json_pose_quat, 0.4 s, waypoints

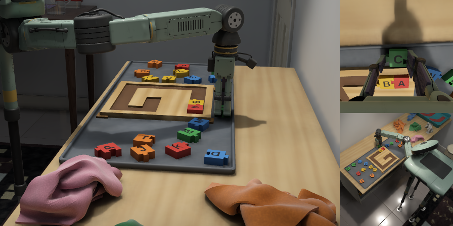R 819 -56 40, 0 0 -100, -4 -100 0, 51. Base. Camera 826 -1457 517, -11 93 -34, 99 12 1
{"arm": {"position": [0.819, -0.056, 0.040], "rotation": [0.001, 1.000, -0.019, 0.001], "gripper": 0.051}, "base": [0.000, 0.000, 0.000]}

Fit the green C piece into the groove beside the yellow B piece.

{"arm": {"position": [0.809, -0.051, 0.087], "gripper": 0.042}}
